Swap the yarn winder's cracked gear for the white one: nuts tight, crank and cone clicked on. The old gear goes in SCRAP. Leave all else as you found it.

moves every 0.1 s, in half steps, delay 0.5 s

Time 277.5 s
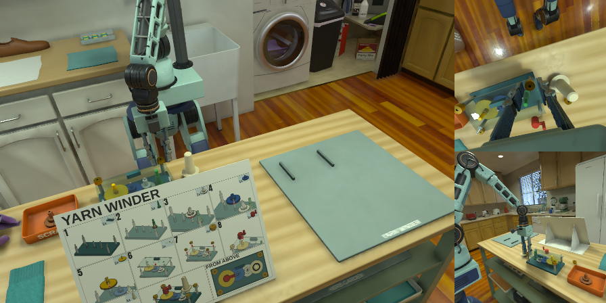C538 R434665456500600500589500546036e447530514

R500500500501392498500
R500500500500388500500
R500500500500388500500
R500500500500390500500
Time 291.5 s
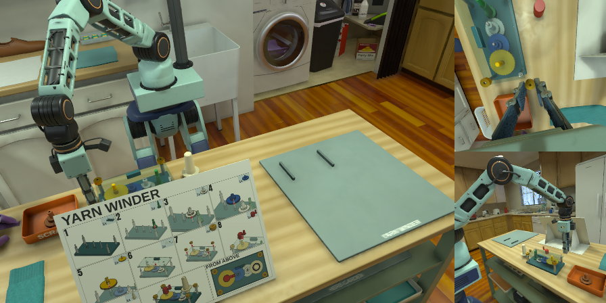C538 R397659407500600500559500419024e396552485

R505514506501464498500e475512501
R499510502e477512499
Re487506500
hold
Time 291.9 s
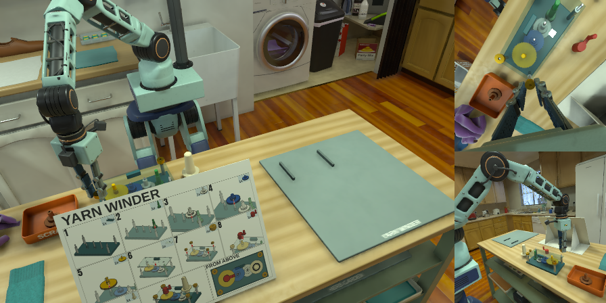C538 R399657412500600500599500483024e391549490

R502500501499500502500
hold
hold
R499502502
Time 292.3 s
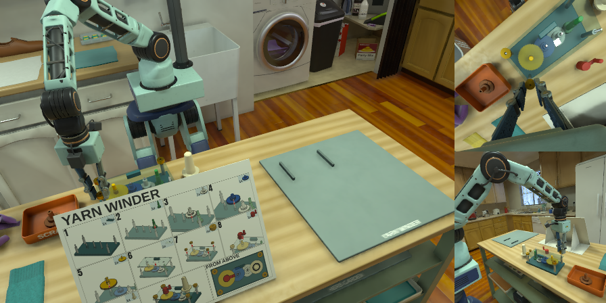C538 R399659413500600500600500505024e386551491

R499508502
R500514500
R500518500
hold
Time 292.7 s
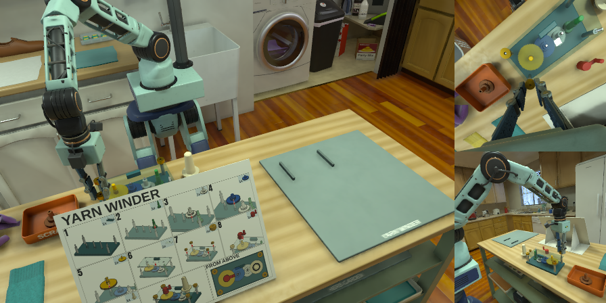C538 R400660413499600500600501505024e386551491

R500514500
hold
hold
R501506498
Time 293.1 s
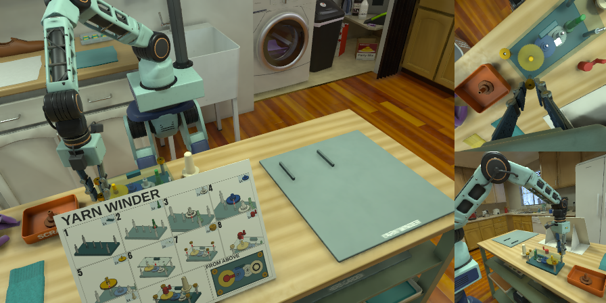C538 R400661413499600500600501505024e386551490

R499498498
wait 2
R500506500
R499514498
hold
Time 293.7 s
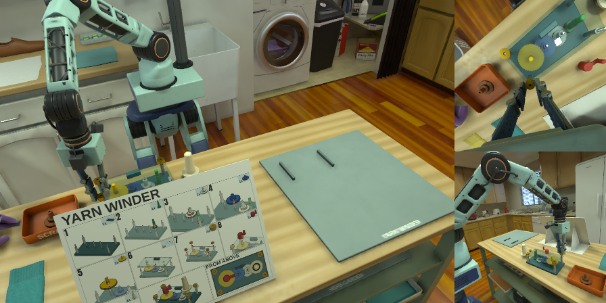C538 R400661413499600500600501505024e386551490

hold
hold
R500500500
R500502500
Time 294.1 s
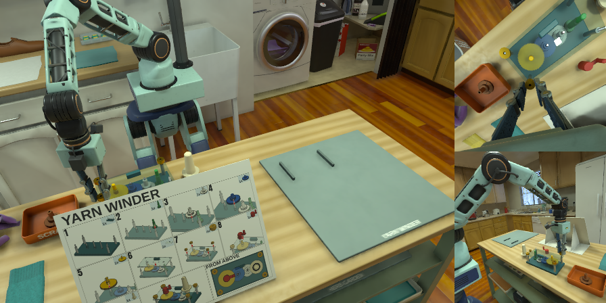C538 R399662413499600500600501505024e386551490

R500508500
R499514502500508500500
R500510500500546500500
R500510500500588500500
R499510502500606500500
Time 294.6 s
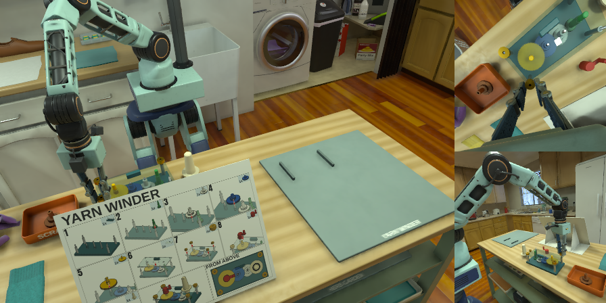C538 R399663413499600500600501505024e386552490

R499508502500612500500
R500508500502610501500
R500508500502612501500
R502508501500614500500
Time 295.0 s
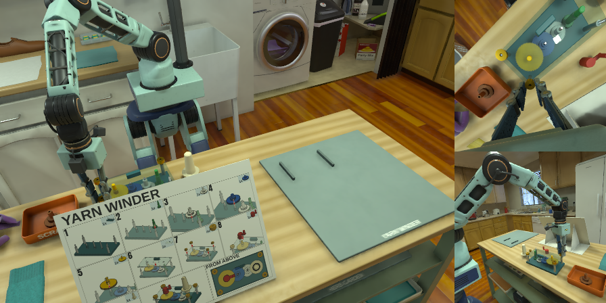C538 R399663413500600500600500490024e387552489

R502510501500612500500
R502508501500612500500
R502508501502610501500
R502508501502612501500
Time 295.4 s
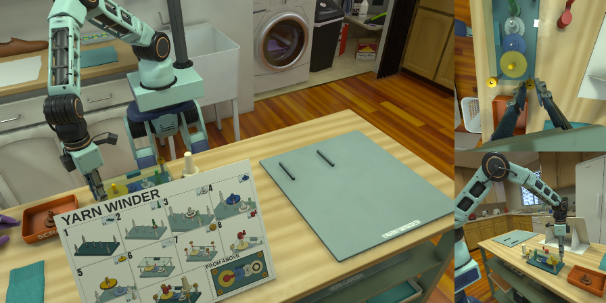C538 R399663413500600500562500421024e393549489

R504508501500612500500
R504508499500612500500
R502508499502612501500
R502508499502612501500
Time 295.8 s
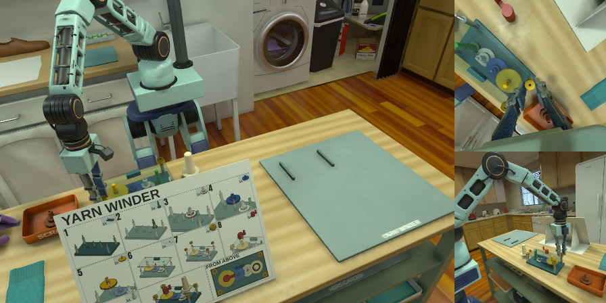C538 R399664414501600500483500402024e401547488

R502508499500610500500
R502508499500612500500
R502508499500612500500
R501508498500612500500
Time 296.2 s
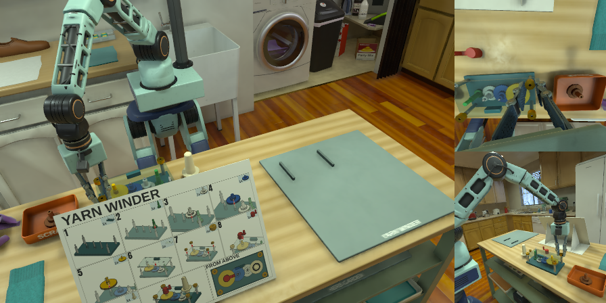C538 R399664414501600500415500447023e408546487

R501508498500612500500
R501508498500610500500
R501506498500612500500
R499508498500614500500
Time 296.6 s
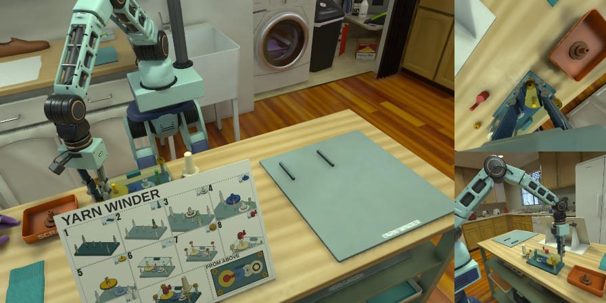C538 R400664414501600500404501528023e415546486

R499508498500612500500
R499508498502612501500
R498508499502612501500
R498508499499612502500
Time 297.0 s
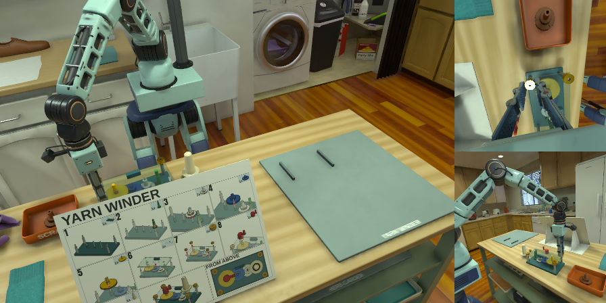C538 R400664414500600499456501590023e423547485

R498508499501610502500
R498506501502612501500
R498506501500610500500
R498506501500612500500
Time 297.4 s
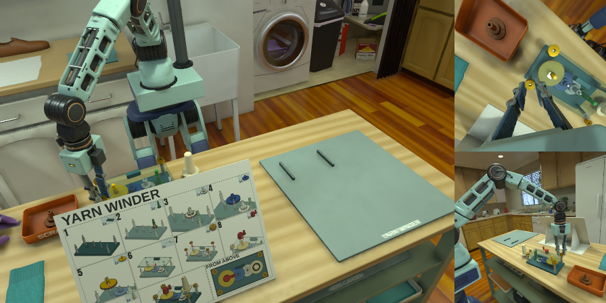C538 R400664413500600500538500593023e430550483

R499506502502606501500
R499506502502566501500
R499506502502524501500
hold
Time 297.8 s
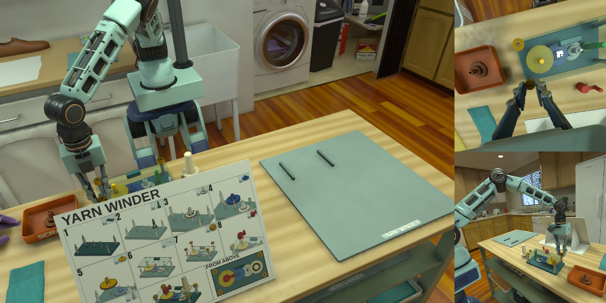C538 R399664413500600500594500534023e437553481

hold
R500506500502500501514
R500506500502500501512
hold
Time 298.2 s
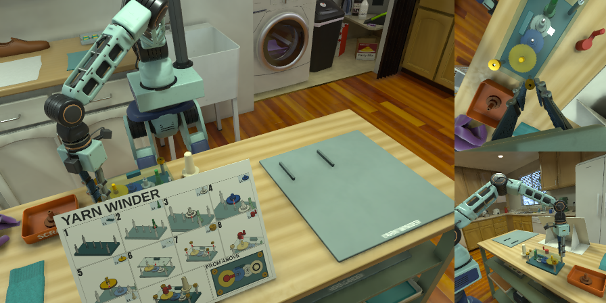C538 R399664413500600500594500467023e442556480

hold
R501500502500492500500
R502500501500452500500
R500500500500412500500
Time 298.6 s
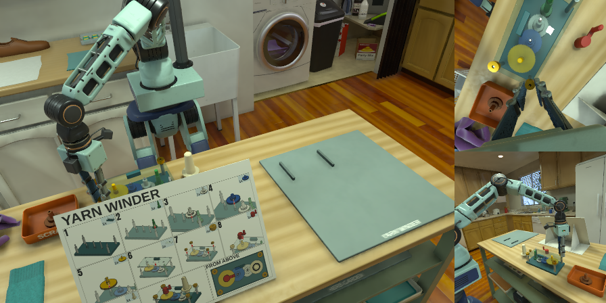C538 R399664413500600500593500464024e442557480

R498498499498392499500
R500500500500388500500
R500500500500388500500
R500500500500390500500
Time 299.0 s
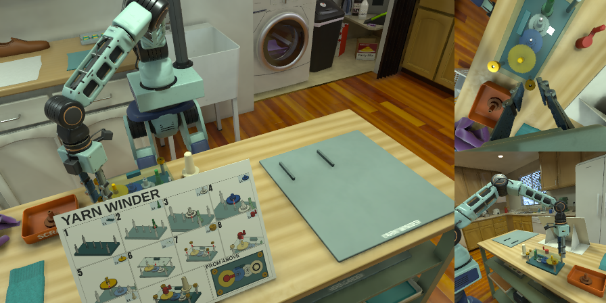C538 R399665413500600501594500467036e442557480

R500498500500390500500
R502500501501390498500
R500500500501390498500
R498500499500392500500
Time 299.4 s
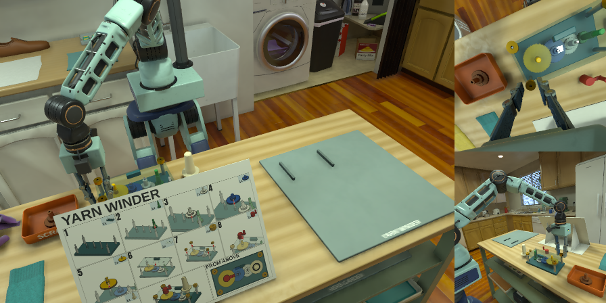C538 R399665413499600500592501539036e436553481

R500500500500390500500
R500500500500390500500
R500500500500390500500
R500500500501388498500
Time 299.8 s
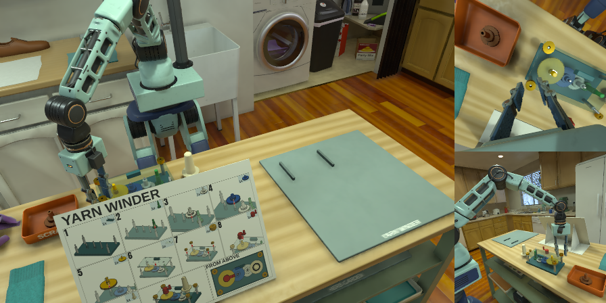C538 R399664413500600500532500595036e429550483

R500500500501392498500
R500500500500392500500
R500500500500390500500
R500500500500390500500
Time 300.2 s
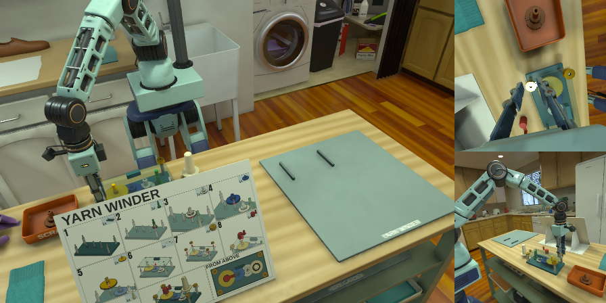C538 R399665413500600500452500588036e422548484

R500500500500390500500
R499500502500392500500
R499502502500392500500
R500502500501390498500
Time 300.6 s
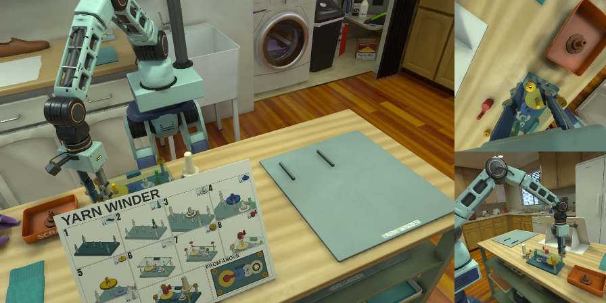C538 R399664413500600500403500523036e415547485

R500500500501392498500
R500500500500390500500
R502500501500390500500
R502500501500392500500
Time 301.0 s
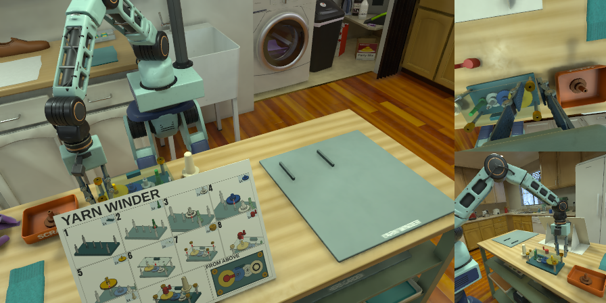C538 R399664413500600500418500443036e408546486

R500500500500392500500
R500500500500388500500
R500500500500390500500
R500500500500390500500
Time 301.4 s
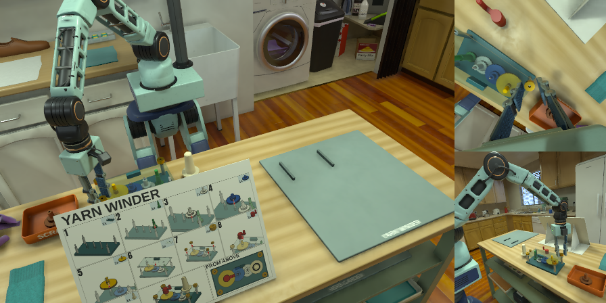C538 R399665413500600500488500401036e401547487

R499500502501390498500e458518506
R498502501501400498500
R498500499498438499500
hold
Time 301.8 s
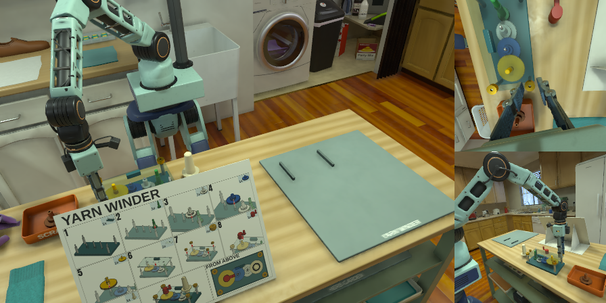C538 R400665413500600501565501424036e394549488

R502500501500498500500
hold
R500500500500500500481
hold
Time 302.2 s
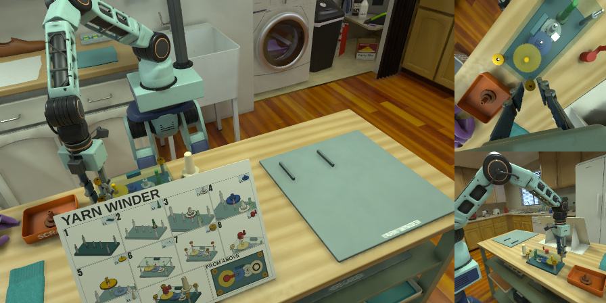C538 R399665413500600500600500496036e386553489

R500500500
hold
hold
hold
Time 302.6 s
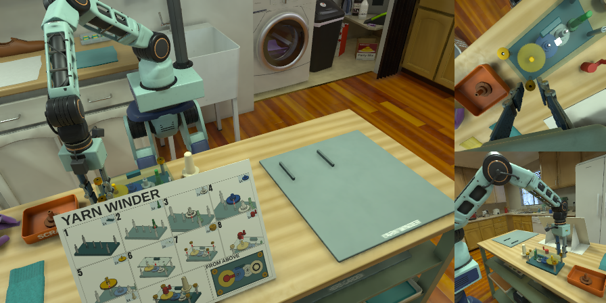C538 R399665413500600500600500506036e385553490

R500500500500508500490
R500500500500548500500
R500500500500588500500
R500502500500608500500
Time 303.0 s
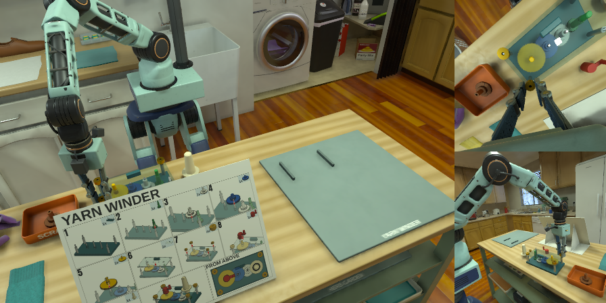C538 R399664413500600500600500506024e385553490

R500502500500610500500
R498502499500608500500
R498502499500610500500
R500502500500612500500
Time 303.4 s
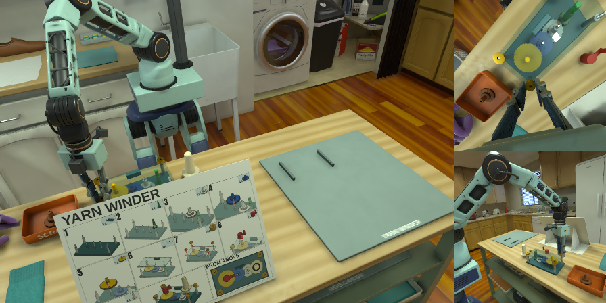C538 R399664413500600500598500481023e387552490

R500500500500612500500
R500500500500608500500
R501500498502610501500
R501500498502610501500
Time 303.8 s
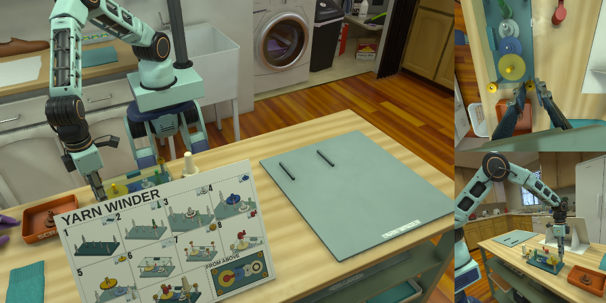C538 R399665413500600500553500415023e394549489

R501500498500612500500
R501500498500612500500
R501500498500608500500
R501500498500608500500
